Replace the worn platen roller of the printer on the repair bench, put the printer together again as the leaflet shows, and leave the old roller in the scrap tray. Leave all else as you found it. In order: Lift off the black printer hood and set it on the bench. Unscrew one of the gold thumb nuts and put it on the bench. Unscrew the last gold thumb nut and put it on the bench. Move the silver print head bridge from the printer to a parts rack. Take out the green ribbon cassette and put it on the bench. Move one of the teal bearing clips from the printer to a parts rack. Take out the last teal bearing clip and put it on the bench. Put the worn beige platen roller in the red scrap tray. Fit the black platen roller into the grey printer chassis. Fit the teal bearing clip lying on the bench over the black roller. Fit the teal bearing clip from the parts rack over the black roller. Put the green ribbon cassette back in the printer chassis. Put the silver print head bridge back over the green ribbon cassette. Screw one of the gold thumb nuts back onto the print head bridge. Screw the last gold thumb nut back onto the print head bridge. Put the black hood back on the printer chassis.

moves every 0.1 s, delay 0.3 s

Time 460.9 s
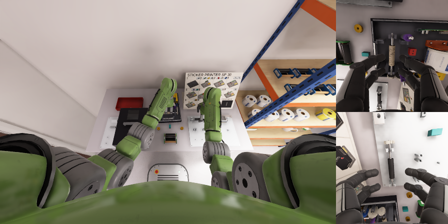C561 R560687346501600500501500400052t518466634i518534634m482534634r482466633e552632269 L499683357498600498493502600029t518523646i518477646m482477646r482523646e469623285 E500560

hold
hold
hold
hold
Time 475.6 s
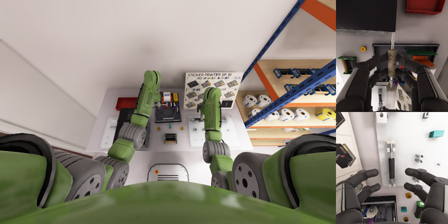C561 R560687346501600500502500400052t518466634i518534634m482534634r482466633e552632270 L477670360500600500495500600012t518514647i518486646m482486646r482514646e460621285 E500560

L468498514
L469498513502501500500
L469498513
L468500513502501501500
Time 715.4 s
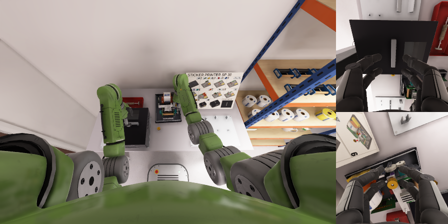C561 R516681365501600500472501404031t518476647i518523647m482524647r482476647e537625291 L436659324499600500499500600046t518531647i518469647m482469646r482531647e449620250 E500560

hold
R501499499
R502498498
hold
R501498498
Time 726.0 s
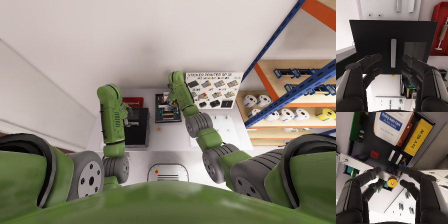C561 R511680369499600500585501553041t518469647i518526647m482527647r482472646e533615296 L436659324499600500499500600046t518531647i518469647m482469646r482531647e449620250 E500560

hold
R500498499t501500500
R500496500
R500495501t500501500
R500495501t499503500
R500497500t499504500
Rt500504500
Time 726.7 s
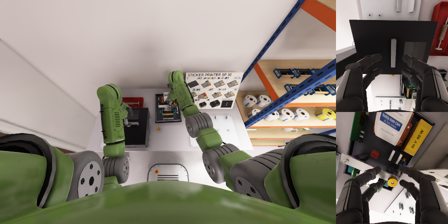C561 R510679369499600500585501553041t519469647i518526647m482526647r482474646e533615296 L436659324499600500499500600046t518531647i518469647m482469646r482531647e449620250 E500560

Rt500503500
hold
Rt500501500i500499500m500499500r500501500
R502499499500506500500t500504499i500494499m500494499r500505499
R503499500500513500500t500501500i500499500m500499500r500500501
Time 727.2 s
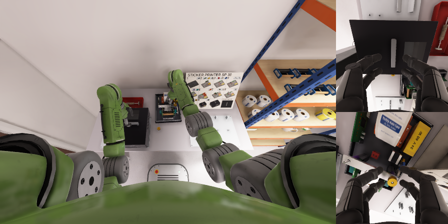C561 R510678370500600500585500553036t518474647i518526647m482526647r482474646e533614296 L436659324499600500499500600046t518531647i518469647m482469646r482531647e449620250 E500560

R503498500500518500500r500501500
R503499500500520500500
R504499500501520500500
R504499499501519500500
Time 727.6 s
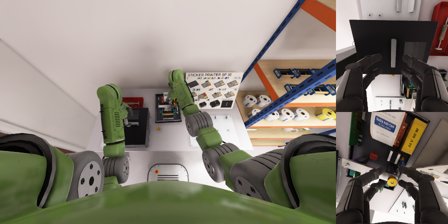C561 R511678370500600500590500543031t518476646i518523646m482523647r482475647e533614296 L436659324499600500499500600046t518531647i518469647m482469646r482531647e449620250 E500560

R504499499500519500500
R504500499500520500500
R504499499500520500500
R503499498500519500500
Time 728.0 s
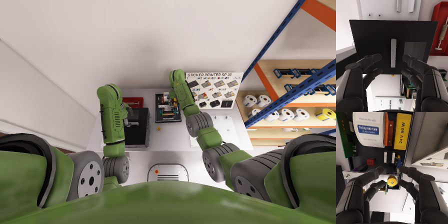C561 R512678370500600501599500516033t518475647i518524647m482524647r482476646e533615296 L436659324499600500499500600046t518531647i518469647m482469646r482531647e449620250 E500560

R503499498500519500500
R504500498500520500500
R504500499500520500500
R504499498501519500500
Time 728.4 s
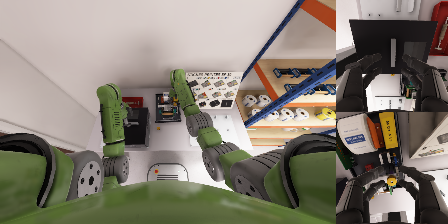C561 R513678370500600500599500487033t518475647i518524647m482524647r482476646e534616296 L436659324499600500499500600046t518531647i518469647m482469646r482531647e449620250 E500560

R504499498501519500500
R504499497500520499500
R503499497500520499500
R502499497500519500500
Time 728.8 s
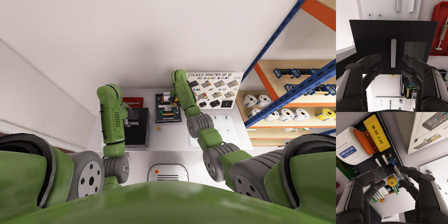C561 R514678370500600501592501460033t518475647i518524647m482524647r482476646e535617296 L436659324499600500499500600046t518531647i518469647m482469646r482531647e449620250 E500560

R502500497500519500500
R503499497500519500500
R502499497500519500500
R502499496500520500500
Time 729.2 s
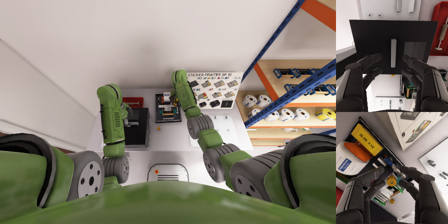C561 R515678369501600501577500436033t518475647i518524647m482524647r482476646e535619295 L436659324499600500499500600046t518531647i518469647m482469646r482531647e449620250 E500560

R502499496500520500500
R502499496500519500500
R502500496500514500500
hold
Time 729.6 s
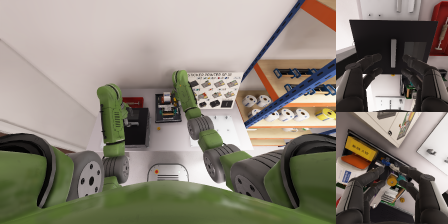C561 R516678368501600501556500417033t518475647i518524647m482524647r482476646e536620294 L436659324499600500499500600046t518531647i518469647m482469646r482531647e449620250 E500560

hold
hold
Rt500501500
R500500499i500499500m500499500
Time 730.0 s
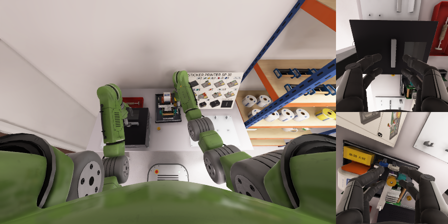C561 R517678367501600500542500409033t518475647i518524647m482524647r482476646e536621293 L436659324499600500499500600046t518531647i518469647m482469646r482531647e449620250 E500560

R500501500
R500502500
R500502500
R500503499
R501503499
R501503499
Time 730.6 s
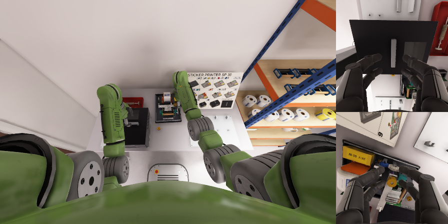C561 R516679368501600500542500409031t518476647i518523647m482523647r482476646e536621294 L436659324499600500499500600046t518531647i518469647m482469646r482531647e449620250 E500560

R501502499
R500501499
hold
hold
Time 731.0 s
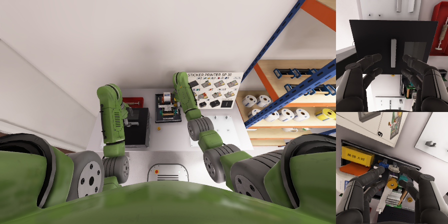C561 R516680368501600500542500409031t518476647i518523647m482523647r482476646e536621294 L436659324499600500499500600046t518531647i518469647m482469646r482531647e449620250 E500560

Rt500501500i500499500m500499500
Rt500505500i500495500m500495500r500504500
Rm500495500
Rt500505500i500495500m500495500r500504500
Rt500505500i500495500m500499500r500504500
Rt500505500i500495500r500504500
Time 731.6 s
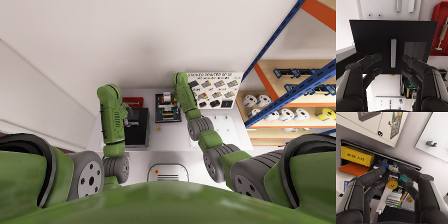C561 R516680368501600500542500409025t518479647i518521647m482521647r482478646e536621294 L436659324499600500499500600046t518531647i518469647m482469646r482531647e449620250 E500560

Rt500505500i500495500r500501500
Rt500505500i500495500r500499500
Rt500505500i500495500
Rt500505500i500495500
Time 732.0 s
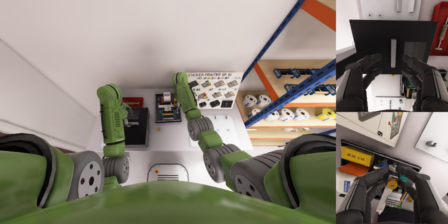C561 R516680368501600500542500409013t518486647i518515647m482520647r482481647e536621294 L436659324499600500499500600046t518531647i518469647m482469646r482531647e449620250 E500560

Rt500505500i500495500
Rt500505500i500495500
Rt500501499i500497499m500496499r500503499
Rt500509495i500485492m500482494r500517494
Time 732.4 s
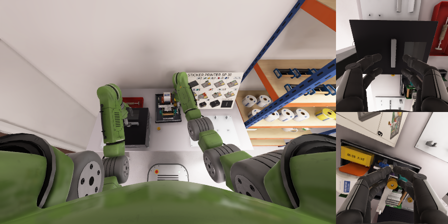C561 R516680368501600500542500409001t518492647i518509647m482520647r482480647e536621294 L436659324499600500499500600046t518531647i518469647m482469646r482531647e449620250 E500560

Rt500520488i500471481m500467484r500532485
Rt500529480i500460468m500456471r500543473
Rt500528480m500456471r500542472
Rm500457471r500542473
hold
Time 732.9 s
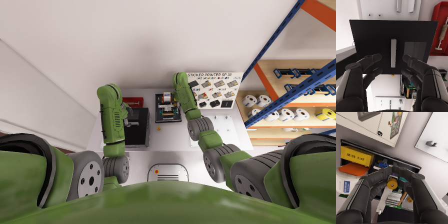C561 R516681368501600500542500409000t518495645i518506645m482517647r482482646e536621294 L436659324499600500499500600046t518531647i518469647m482469646r482531647e449620250 E500560

hold
hold
hold
hold
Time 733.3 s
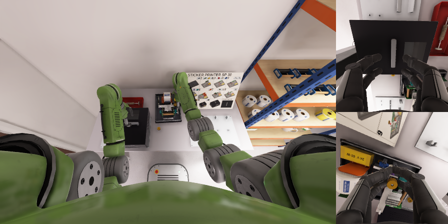C561 R516681368501600500542500409000t518496645i518505645m482517646r482483645e536621294 L436659324499600500499500600046t518531647i518469647m482469646r482531647e449620250 E500560

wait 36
R502499499501502500500
R502499499501505500500
R502499499500508500500
R502499499500509500500
R502499499500509500500
R502499499500510500500
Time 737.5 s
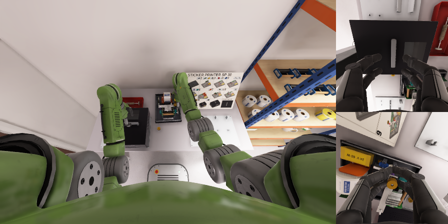C561 R516681368501600501540500408000t518496645i518505645m482517646r482483645e536622293 L436659324499600500499500600046t518531647i518469647m482469646r482531647e449620250 E500560

R502499499500510500500m500457472
R502498498500509500500
R502498498501509500500
R502499498501510500500
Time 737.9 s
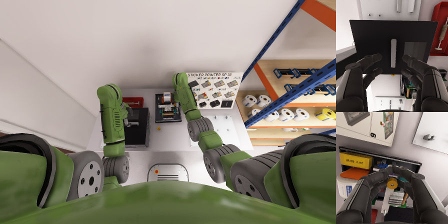C561 R516681367501600500528500404000t518496645i518505645m482517646r482483645e536622293 L436659324499600500499500600046t518531647i518469647m482469646r482531647e449620251 E500560

R502499498500510500500
R502499498500509500500
R502499498500509500500
R502499498500510500500
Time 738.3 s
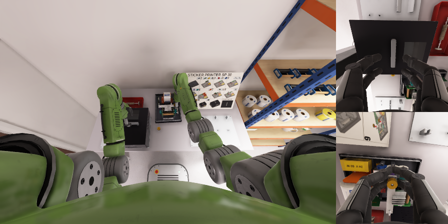C561 R516681367501600501515501401000t518496645i518505645m482517646r482484645e536623292 L436659324499600500499500600046t518531647i518469647m482469646r482531647e449620250 E500560

R502498498500510500500
R502498498500509500500
R502499498500509500500
R502499498500510500500
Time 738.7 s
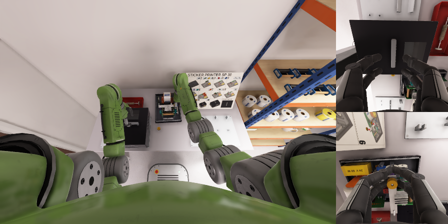C561 R517681366501600500502500400000t518496645i518505645m482517646r482484645e536623292 L436659324499600500499500600046t518531647i518469647m482469646r482531647e449620251 E500560

R502499497501510500500
R502499497501510500500
R502499498500509500500
R502499498500509500500
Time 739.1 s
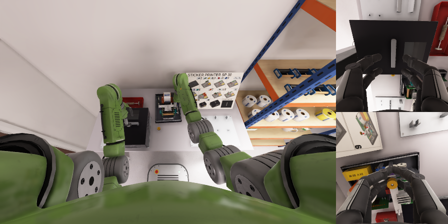C561 R517681366501600500489500401000t518496645i518505645m482517646r482483645e537624292 L436659324499600500499500600046t518531647i518469647m482469646r482531647e449620250 E500560

R502499498500508500500
hold
hold
hold
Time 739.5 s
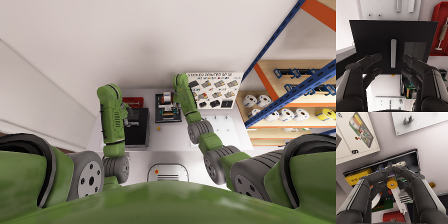C561 R517681365502600500477500403000t518496645i518505645m482517646r482483645e537624291 L436659324499600500499500600046t518531647i518469647m482469646r482531647e449620250 E500560

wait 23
R501499499 L501497499
hold
hold
hold
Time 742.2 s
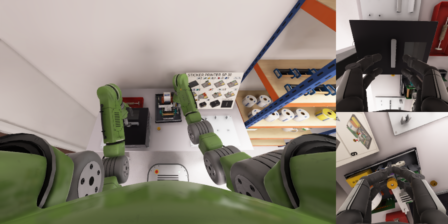C561 R516681365502600500473500404000t518496645i518505645m482517646r482483645e537625291 L436659324499600500499500600046t518531647i518469647m482469646r482531647e449620250 E500560

Rt500526482i500461470
Rt500518488i500470479m500465480r500533481
Rt500499498i500494495m500486494r500513495
Rt500483502i500515501m500504500r500496501
Rt500482502i500519502m500507500r500493501
Ri500517503m500507500r500493501
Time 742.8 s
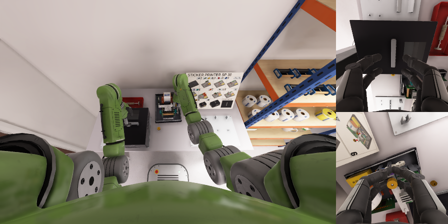C561 R516681365502600500473500404000t518495645i518505645m482517646r482483645e537624291 L436659324499600500499500600046t518531647i518469647m482469646r482531647e449619251 E500560

hold
Rm500501500r500498500
hold
Rr500501500
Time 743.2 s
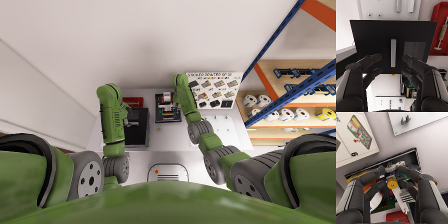C561 R516681365502600500473500404028t518477647i518522646m482524646r482477647e536624291 L436659324499600500499500600046t518531647i518469647m482469646r482531647e449619251 E500560

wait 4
R500496499
R500495499
hold
hold
hold
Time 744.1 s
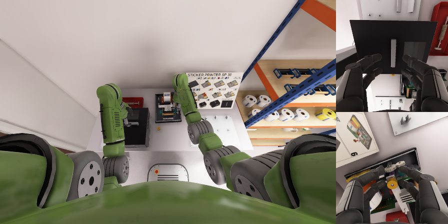C561 R516680365502600500473500404031t518477647i518523647m482524646r482477647e536624291 L436659324499600500499500600046t518531647i518469647m482469646r482531647e449619251 E500560

R501500499500495500500
R502500501500487500500
R502500502500482500500
R502500502500480500500
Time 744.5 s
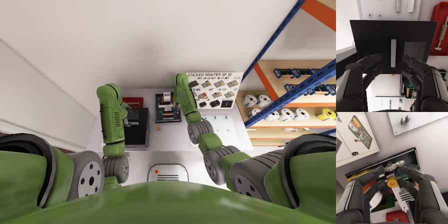C561 R516680365502600500473500404031t518476647i518523647m482524646r482477647e536624291 L436659324499600500499500600046t518531647i518469647m482469646r482531647e449619251 E500560

R501500501500480500500
R501500501500480500500
R500500502500480500500
R500500502500480500500
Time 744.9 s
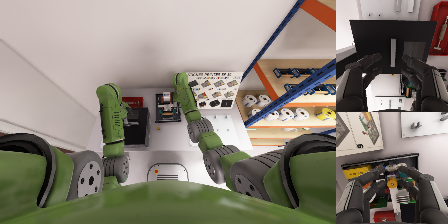C561 R517680366502600500498500400031t518476647i518523647m482524646r482477647e536623292 L436659324499600500499500600046t518531647i518469647m482469646r482531647e449619251 E500560

R500500502500481500500
R501499502501481500500
R501499501501486500500
hold
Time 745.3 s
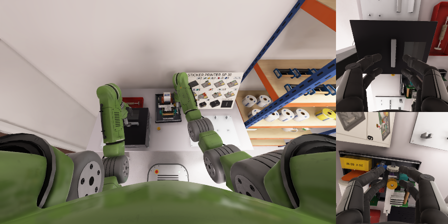C561 R517680367502600500527500404031t518476647i518523647m482524646r482477647e536622293 L436659324499600500499500600046t518531647i518469647m482469646r482531647e449619251 E500560

hold
hold
hold
R500500499
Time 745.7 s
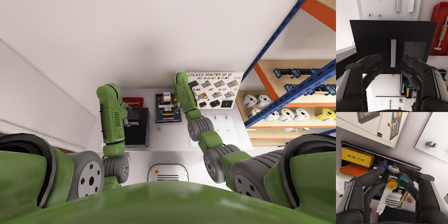C561 R517680368502600501542500409031t518476647i518523647m482524646r482477647e536622293 L436659324499600500499500600046t518531647i518469647m482469646r482531647e449619251 E500560

R500501499
R500501499
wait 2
Rt500502500i500498500m500499500r500502500
Rt500505500i500495500m500496500r500505500
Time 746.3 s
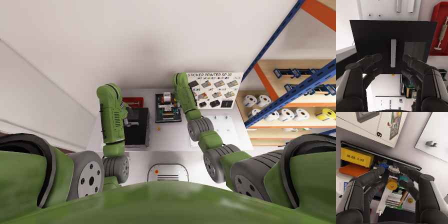C561 R517681368502600501541500409031t518476647i518523647m482524646r482477647e536622293 L436659324499600500499500600046t518531647i518469647m482469646r482531647e449619251 E500560

Rt500505500i500495500r500505500
Rt500505500i500495500m500496500r500505500
Rt500505500i500495500m500496500r500505500
Rt500505500i500495500m500496501r500500499
Rt500505500i500495500m500501500r500500499
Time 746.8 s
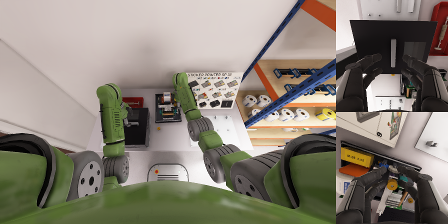C561 R517681368502600501541500409021t518481647i518519647m482521646r482480647e536622293 L436659324499600500499500600046t518531647i518469647m482469646r482531647e449619251 E500560

Rt500505500i500495500m500501500
Rt500505500i500495500
Rt500505500i500495500r500500501
Rt500505500i500495500r500500501
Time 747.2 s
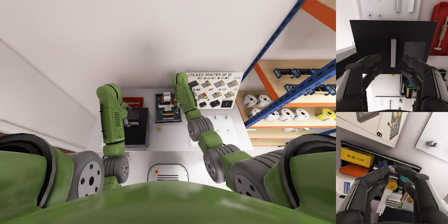C561 R517681368502600501541500409010t518488647i518513647m482520647r482480647e536622293 L436659324499600500499500600046t518531647i518469647m482469646r482531647e449619251 E500560

Rt500504500i500494500r500501500
Rt500507497i500489495m500488496r500512496
Rt500517490i500474485m500472488r500528487
Rt500527481i500462471m500459476r500541475
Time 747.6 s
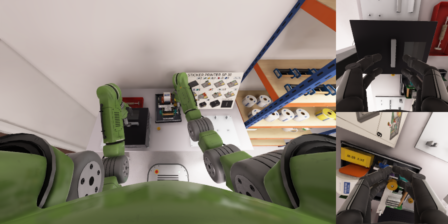C561 R517681368502600501541500409000t518494647i518508647m482520647r482480647e536622293 L436659324499600500499500600046t518531647i518469647m482469646r482531647e449619250 E500560

Rt500530479i500459466m500456471r500545470
Rr500544471
Ri500459467m500457472
hold
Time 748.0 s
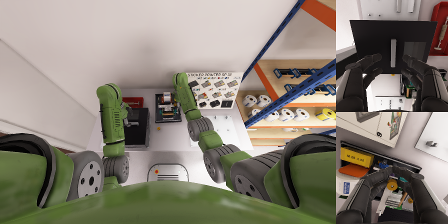C561 R517681368502600501541500409000t518496645i518506646m482517646r482483646e536622293 L436659324499600500499500600046t518531647i518469647m482469646r482531647e449619250 E500560

hold
R501499499500501501500
R501499499500505501500
R501498498500508500500
R501498498500509500500
R501499498500509500500
